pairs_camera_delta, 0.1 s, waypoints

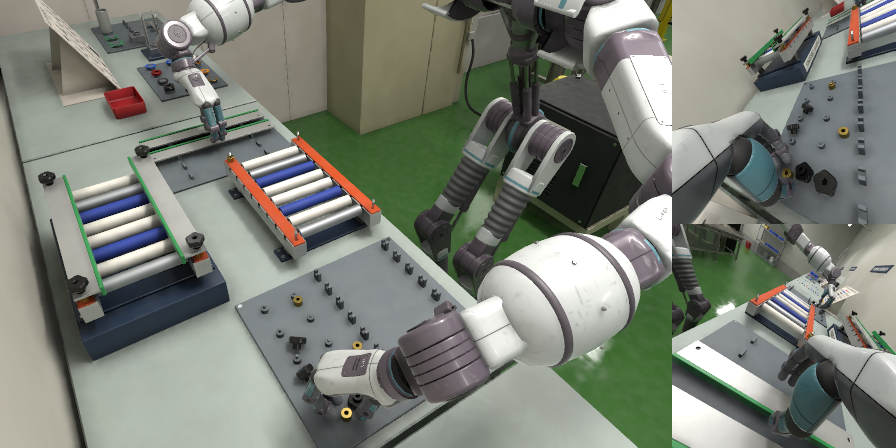R -351 -266 1326, 1 77 64, 54 54 -65, 53, tips 21 22 153, 34 94 155, 9 95 155. L 18 285 728, 0 75 66, 96 18 -20, 22, tips 21 -36 153, 33 -79 154, 9 -79 155. Base. Camera 723, 0 -76 -66

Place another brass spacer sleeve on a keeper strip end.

R: position x=+0 y=-1 z=+0 rotation rx=+0.0 ry=-0.1 rz=+0.0 grip=+1 thumb thumb_x=+0 thumb_y=+0 thumb_z=+0 index index_x=+0 index_y=+0 index_z=+0 middle middle_x=+0 middle_y=+0 middle_z=+0 | L: position x=+0 y=+10 z=+9 rotation rx=-0.4 ry=+0.5 rz=+0.3 grip=-1 thumb thumb_x=+0 thumb_y=-1 thumb_z=+0 index index_x=+0 index_y=-1 index_z=+0 middle middle_x=-1 middle_y=-1 middle_z=+0 | base forward=+0 left=+0 turn_left=+0.0
